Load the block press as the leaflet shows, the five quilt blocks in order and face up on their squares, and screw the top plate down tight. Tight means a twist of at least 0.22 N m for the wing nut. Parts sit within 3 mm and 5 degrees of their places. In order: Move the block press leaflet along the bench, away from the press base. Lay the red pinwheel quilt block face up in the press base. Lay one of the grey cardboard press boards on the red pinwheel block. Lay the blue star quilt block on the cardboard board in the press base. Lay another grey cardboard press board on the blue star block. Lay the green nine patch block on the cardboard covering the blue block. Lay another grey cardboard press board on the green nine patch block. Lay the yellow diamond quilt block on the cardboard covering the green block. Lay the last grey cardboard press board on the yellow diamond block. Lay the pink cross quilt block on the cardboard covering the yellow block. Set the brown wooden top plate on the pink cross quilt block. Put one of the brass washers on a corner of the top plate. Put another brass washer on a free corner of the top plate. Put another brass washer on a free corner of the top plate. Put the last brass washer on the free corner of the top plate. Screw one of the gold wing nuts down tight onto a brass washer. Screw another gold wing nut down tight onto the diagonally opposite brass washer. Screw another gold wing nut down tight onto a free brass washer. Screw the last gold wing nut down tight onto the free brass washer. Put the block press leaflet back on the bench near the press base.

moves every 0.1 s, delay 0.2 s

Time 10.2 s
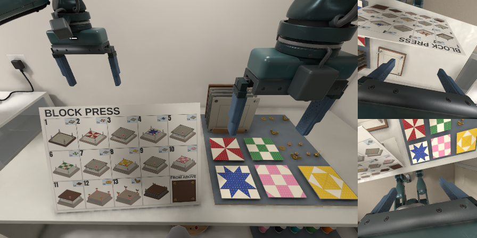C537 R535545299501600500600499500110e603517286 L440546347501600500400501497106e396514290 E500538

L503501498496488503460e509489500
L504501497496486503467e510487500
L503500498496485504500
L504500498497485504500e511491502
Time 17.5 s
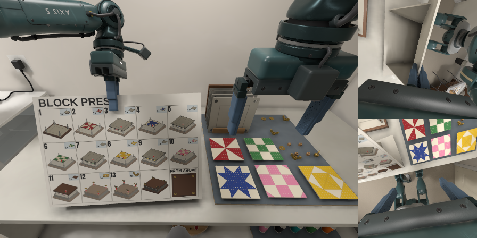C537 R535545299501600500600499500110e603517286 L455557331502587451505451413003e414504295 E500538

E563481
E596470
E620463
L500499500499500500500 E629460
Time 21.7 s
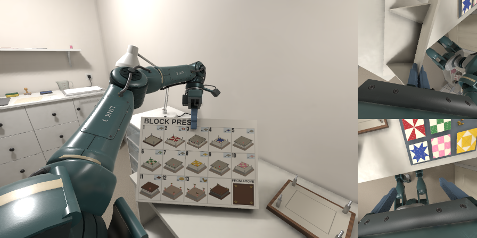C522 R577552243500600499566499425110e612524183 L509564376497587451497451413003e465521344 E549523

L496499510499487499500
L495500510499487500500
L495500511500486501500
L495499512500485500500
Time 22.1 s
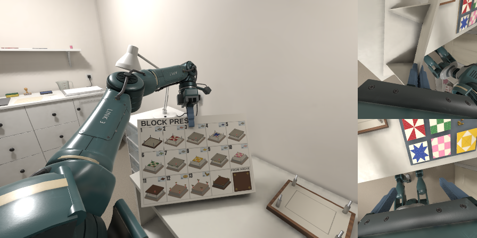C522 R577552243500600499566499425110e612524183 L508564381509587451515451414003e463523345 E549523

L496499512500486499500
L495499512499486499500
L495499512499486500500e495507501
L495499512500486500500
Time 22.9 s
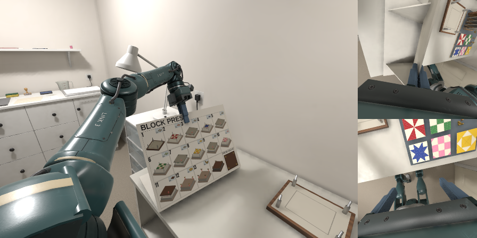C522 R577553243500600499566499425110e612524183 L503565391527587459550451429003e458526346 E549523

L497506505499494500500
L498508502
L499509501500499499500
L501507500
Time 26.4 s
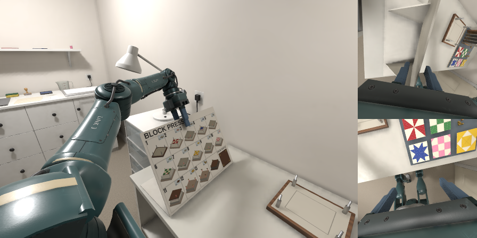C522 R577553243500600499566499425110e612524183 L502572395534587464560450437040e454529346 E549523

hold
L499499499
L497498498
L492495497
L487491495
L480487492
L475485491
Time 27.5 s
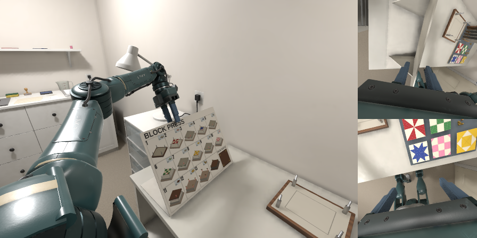C522 R577553243500600499566499425110e612524183 L491564390534587464560451437040e441528343 E549523

L485485485
L497487482
L511489477
L521492474
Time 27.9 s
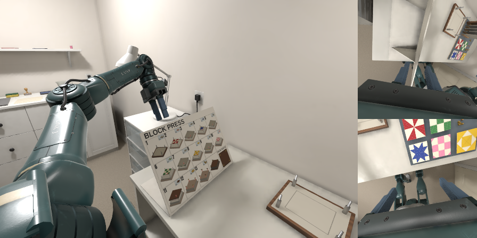C522 R577553243500600499566499425110e612524183 L481557385534587464560451437040e431529340 E549523

L527494476
L526496480e500495499
L519497486
L511497491
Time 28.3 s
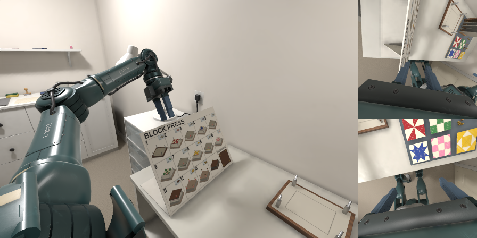C522 R577553243500600499566499425110e612524183 L488554375534587464560451437040e427531338 E549523

L505499496
hold
hold
hold
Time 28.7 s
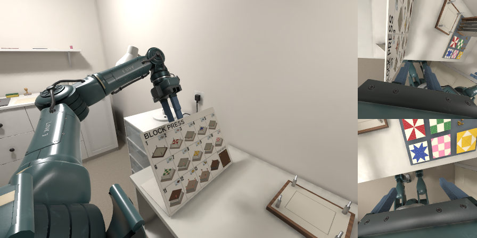C522 R577553243500600499566499425110e612524183 L494553371534587464560451437040e427529338 E549523

E490502
E466508
E433516
E399525
E374531
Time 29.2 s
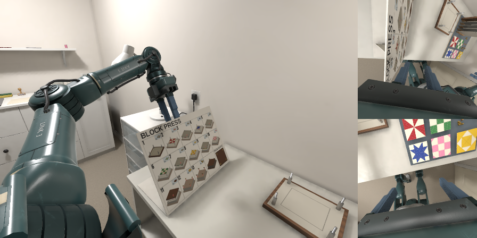C523 R576553247500600499569499428110e614524188 L488553370535587465563450440040e423529335 E546524

E360535
E360535
E373532
E399525
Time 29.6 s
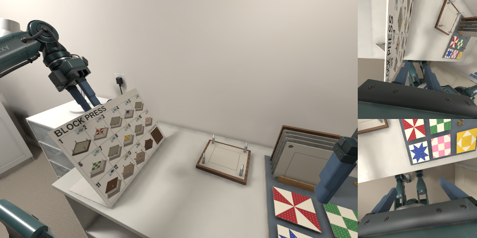C530 R557550282501600499595499468110e617521248 L421550351547587486583450476040e380526289 E519530

E434516
hold
hold
hold
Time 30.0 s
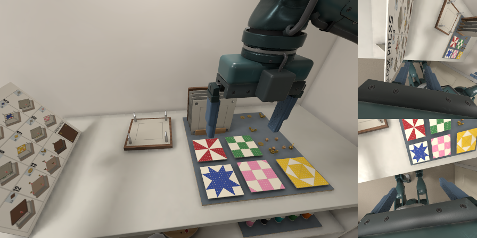C537 R524547304501600500599499515110e593518302 L372547303549587509585450517040e364523229 E491537

hold
hold
hold
R501501501500500500460 L506500503500500502460
R503502504501500500460e506497495 L513501506500500504500
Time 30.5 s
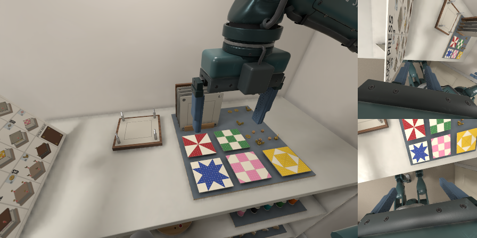C537 R520546305501600500598499520110e590517306 L368547297548587512584450521040e364523223 E488538

R507504508502500500460e511495491 L523502511501500506500
R510505512503500501460e514495489 L532502515501500508500
R511506514504500501460e514497489 L539503519501500509500
R511507515504500501460 L543504521501500510500
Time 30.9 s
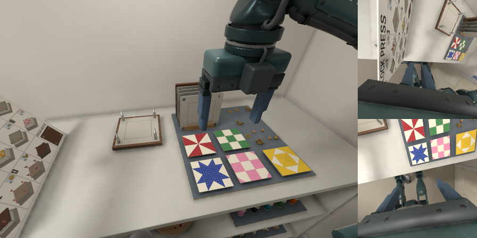C537 R522547307501600501598499520090e592516305 L374547300543589512587455521016e364522224 E488538

R511508515504500501460 L545504522502501511500
R512508516504500500460 L547503522502501512500e511477521
R512508517504500500460 L549503522502501511500
R512508518504500501460 L548504521502500511500
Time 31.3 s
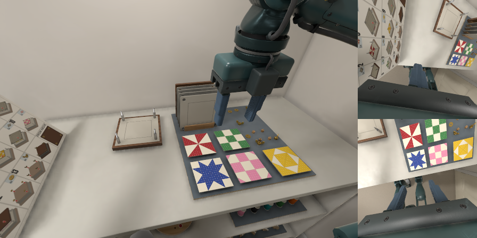C537 R526550313499600507598499520054e598517301 L392549308529595513593469519000e366516229 E488538

R510510518504500501465 L546507521503500509500e519476529
R509513518505500501500 L545510521503500507500
R508515517505500502500 L544515518504499505500
R506516517505500502500 L543519516505499504500
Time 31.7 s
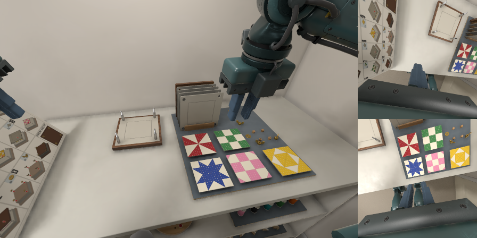C537 R531554321498599512598499519018e602521299 L412551318513598516597484518000e373505241 E488538

R505518519505501502500 L543521517505499503500
R505520521506501502500 L545523518505499502500e526489529
R506521521506500502500 L547524517506500502500
R505520520505500502500 L546522515506500502500
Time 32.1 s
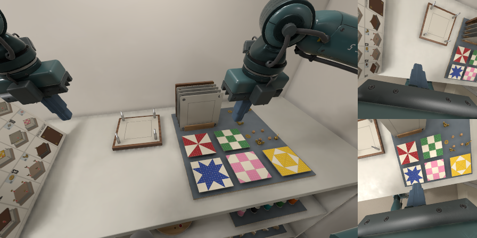C537 R534561329496598520598500519000e606526297 L431558325506597522598490519000e382500254 E488538

R505520520505501502500 L545522515505499502500
R504519520506500502500 L544522516505499502500
R505518520506500502500 L543521516506499502500
R505517520505500502500 L542520515506499502500e542498525
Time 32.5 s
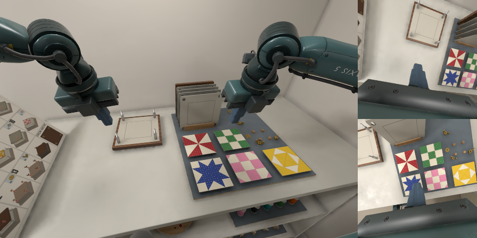C537 R536570338493596527598502518000e608531295 L451568332502596529598492519000e396496267 E488538

R505518519505501502500 L543520516505499502500
R505520519505501503500 L544522516505499502500
R503522519505500502500 L542524514505500502500
R501525517504500501500 L538526513504500502500
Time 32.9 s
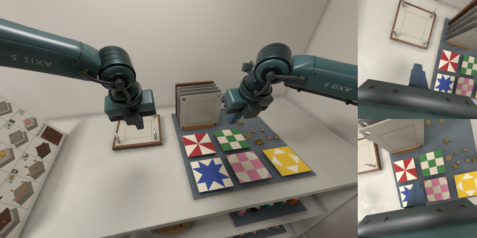C537 R538577346491593535598503518000e610535294 L470578339499593536598494520000e414496279 E488538

R498528515503500501500 L532529513
R497530513 L527530514502500500500
R495530511 L522529514
R494529511 L520528514
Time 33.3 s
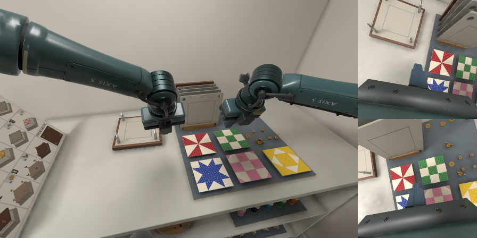C537 R539588354489591540598504518000e610539294 L487589345496591541598496520000e432503288 E488538

R494528511 L518527513e513534513
R495525509 L517524511e507538513
R496518507 L512518508
R498511505 L507512506
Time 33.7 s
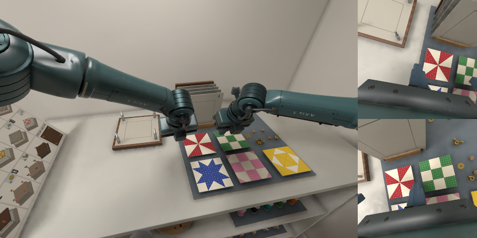C537 R537601359489591540598504518000e607544297 L496601351496591542598495520000e441515294 E488538

R499505502 L503506503
hold
hold
hold
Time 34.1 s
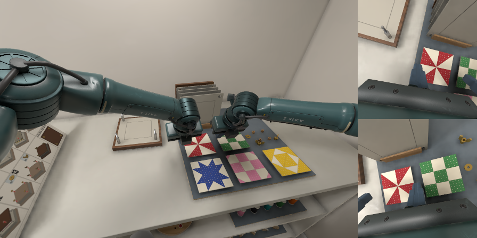C537 R535607361488591540598504518000e605546299 L500608353496591542598495520000e444524296 E488538

R500502501 L500501501e498505501
R500503501 L500502502
R499505502 L500504502e497509502
R499505503 L500504502
R499505503 L499506502
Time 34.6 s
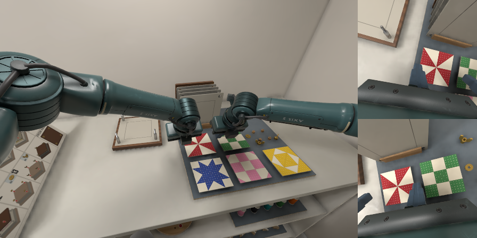C537 R535607361489591540598504518000e605546299 L500608354496591542598495520000e443525296 E488538

R499504502 L500506502
R499504502 L501505502
R499504503 L500505502
R499505503 L500505503
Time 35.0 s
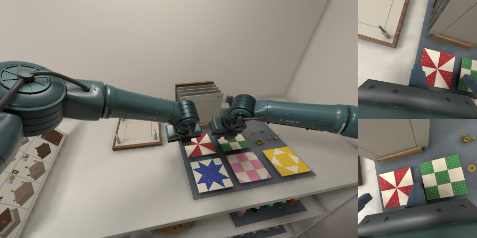C537 R535610362489591540598504518000e604547300 L499610355496591542598495520000e443528297 E488538

R499505503 L500505503
R499505503 L500505502
R499505503 L499505502
R499505502 L499505502
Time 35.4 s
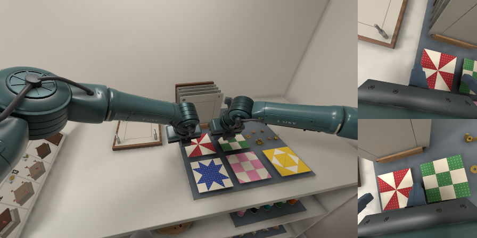C537 R535612364489591540598504518000e603548301 L500612356496591542598495520000e444530297 E488538

R499505502 L500505502
R500504502 L500505502
R500504502 L500504502
R500505501 L500504501e498508501
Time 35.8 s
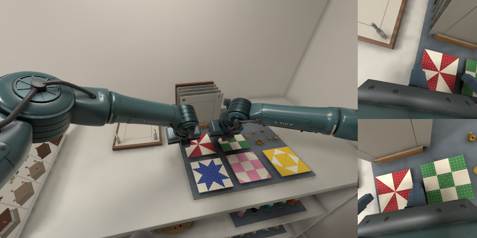C537 R534614365488591540598504518000e602549301 L499615357496591542598495520000e444532297 E488538

R500505500 L500504500
R500505500 L500504500e497510501
R500505500e500499500 L500504500
R500505500 L500505500e499507500
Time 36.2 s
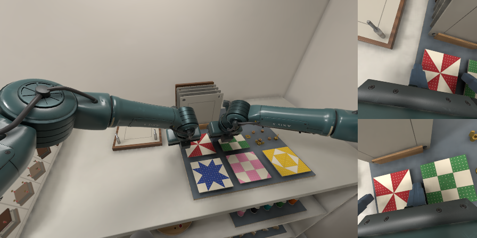C537 R534616365489591540598504518000e601550302 L499617357496591542598495520000e444534297 E488538

R500504500e500500500 L501504500
R501505499 L501505499
R500503500 L500503500
R500506499 L500507499
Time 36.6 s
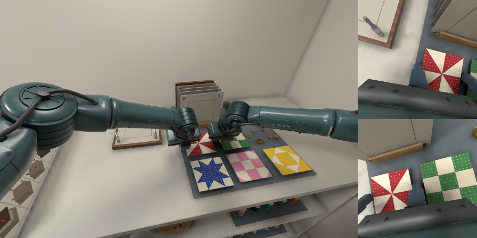C537 R534617365489591540598504518000e601550302 L500618357496591542598495520000e443536297 E488538

R500504501 L500505500
R500500500 L500500500
hold
hold
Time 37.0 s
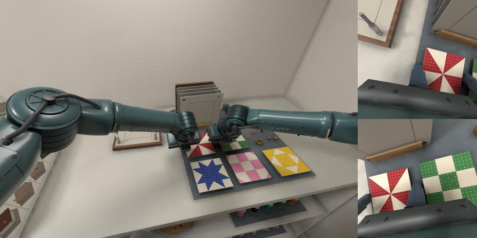C537 R534620365488591540598504518000e601551302 L500620357496590542598495520000e444538298 E488538

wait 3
R499499499 L500499499
R498499498 L501499498
hold
hold
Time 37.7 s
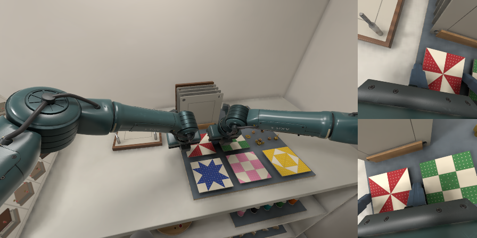C537 R534620365489591540598504518000e601550302 L500620357496591542598495520000e444537297 E488538

hold
R499499500 L501500500
R497499499 L503500501
R495500499 L505500501
R495500499 L505500501
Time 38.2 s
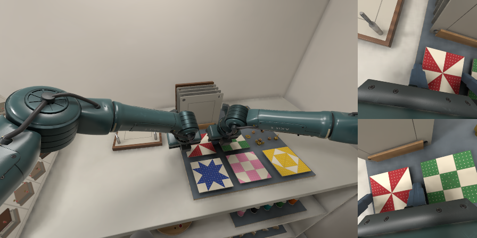C537 R534619364489591540598504518000e601550302 L500620356496591542598495520000e444537297 E488538

R494500498 L506500501
L506500500
hold
R494500499
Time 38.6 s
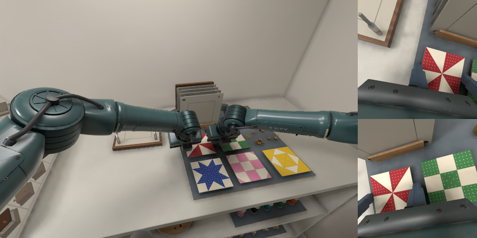C537 R533619364490591541598503517000e600551302 L500620357495591542598496520000e445538297 E488538

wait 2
R494499499
R494498499 L506498499
R494496498 L506496499
R494493498 L506493500
R494490498 L505490500
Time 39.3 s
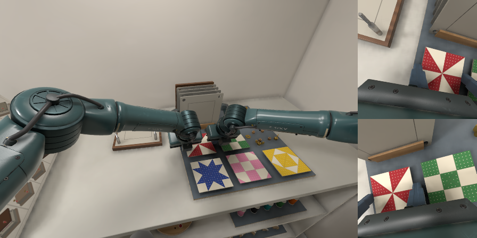C537 R533619364490591541598503517000e600550302 L500619357494591542598497521000e445538297 E488538

R494489498 L505488500
R494489498 L506488500
R494490499 L506490500
R494491499 L506492499
